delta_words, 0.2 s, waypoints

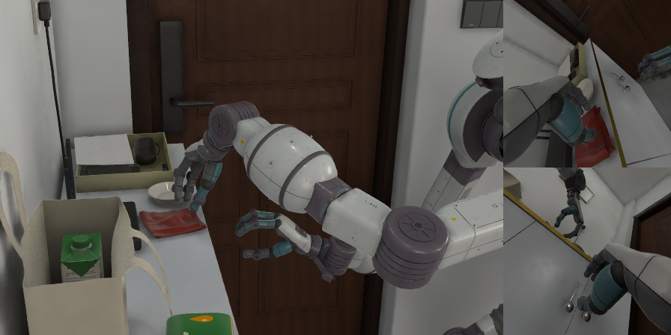R -2 875 1648, -96 27 -1, -27 -96 -1, 48, tips 21 24 153, 30 92 154, 6 93 154. L -131 676 1477, -32 94 -14, 44 2 -90, 41, tips 21 -28 153, 30 -90 155, 6 -88 154. Camera 1679, 1 37 93, 100 -1 0

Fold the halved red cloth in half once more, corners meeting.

R right 0 open 1t500500500i500500500m500500500 L left 19 up 15 near 10 tipaway 2 ccw 1 tipright 6 close 4t501499500i500503500m500501500
